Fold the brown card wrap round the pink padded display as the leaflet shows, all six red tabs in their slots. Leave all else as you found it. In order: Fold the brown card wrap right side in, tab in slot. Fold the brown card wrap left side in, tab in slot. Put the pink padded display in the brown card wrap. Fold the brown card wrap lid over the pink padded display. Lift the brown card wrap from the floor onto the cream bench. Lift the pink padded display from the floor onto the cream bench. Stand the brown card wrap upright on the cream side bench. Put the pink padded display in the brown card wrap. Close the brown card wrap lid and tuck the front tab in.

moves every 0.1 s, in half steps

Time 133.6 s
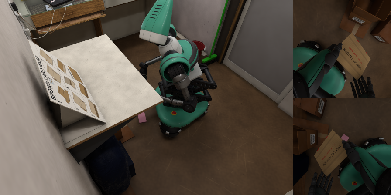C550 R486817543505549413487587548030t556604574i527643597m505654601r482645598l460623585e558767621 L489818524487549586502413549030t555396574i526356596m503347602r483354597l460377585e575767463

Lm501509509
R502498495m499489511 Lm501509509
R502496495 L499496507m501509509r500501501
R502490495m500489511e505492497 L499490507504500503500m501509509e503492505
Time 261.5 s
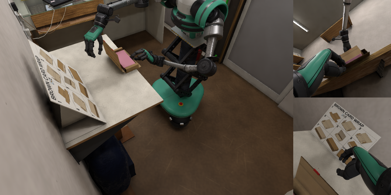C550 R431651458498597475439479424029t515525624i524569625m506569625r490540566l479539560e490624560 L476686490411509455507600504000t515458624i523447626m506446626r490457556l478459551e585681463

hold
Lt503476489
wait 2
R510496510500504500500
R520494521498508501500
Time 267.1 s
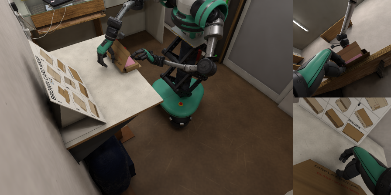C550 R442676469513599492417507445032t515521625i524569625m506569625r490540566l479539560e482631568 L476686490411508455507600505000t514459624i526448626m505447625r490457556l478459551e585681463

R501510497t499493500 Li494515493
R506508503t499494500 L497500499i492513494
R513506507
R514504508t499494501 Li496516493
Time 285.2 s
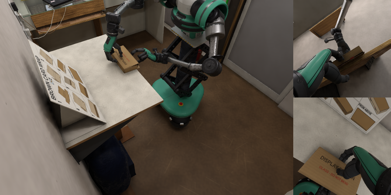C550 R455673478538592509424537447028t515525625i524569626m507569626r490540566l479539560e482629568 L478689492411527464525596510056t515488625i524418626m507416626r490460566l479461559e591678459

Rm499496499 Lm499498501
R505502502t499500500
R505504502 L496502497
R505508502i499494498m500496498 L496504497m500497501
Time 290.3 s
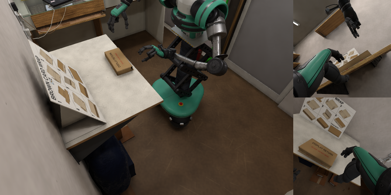C550 R458646512500599484414492449078t515500625i524593626m507593625r490541566l478539559e468616616 L493684493415528455525596513055t515488625i524418626m506418626r490460566l479461559e599676458

R500500500 L551484497e538478491
L534488500e524484494
L516494500e510492497
hold
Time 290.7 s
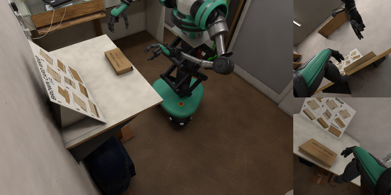C550 R458646512500599484414492449079t515499624i524594626m507594625r490541566l478539559e468616616 L501682493415528455525596513055t515488625i524418626m506418626r490460566l479461559e605672456

hold
hold
hold
hold
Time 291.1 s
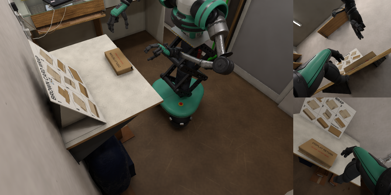C550 R458646512500599484414492449079t515499624i524594626m507594625r490541566l478539559e468616616 L500682492415528455525596513055t515488625i524418626m506418626r490460566l479461559e605672456

hold
hold
hold
hold
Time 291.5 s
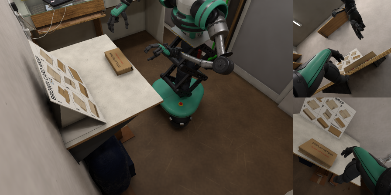C550 R458646512500599484414492449079t515499624i524594626m507594625r490541566l478539559e468616616 L500682492415528455525596513055t515488625i524418626m506418626r490460566l479461559e605672456

hold
hold
hold
hold
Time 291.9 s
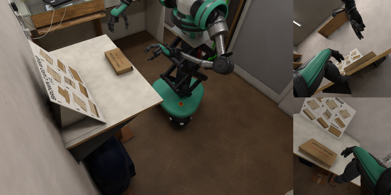C550 R458646512500599484414492449079t515499624i524594626m507594625r490541566l478539559e468616616 L500682492415528455525596513055t515488625i524418626m506418626r490460566l479461559e605672456

done
